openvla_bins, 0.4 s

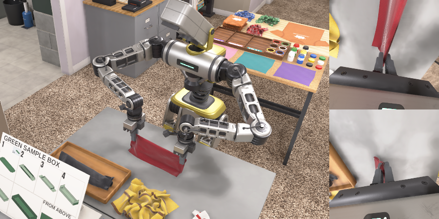R -143 133 1599, -6 80 60, 52 -49 70, 6. L 80 225 1491, -5 80 60, 51 -49 70, 8. Base. Camera 1952, 5 -80 -59

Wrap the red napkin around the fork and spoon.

127 119 118 128 128 128 7 127 120 118 128 128 128 19 128 128 128
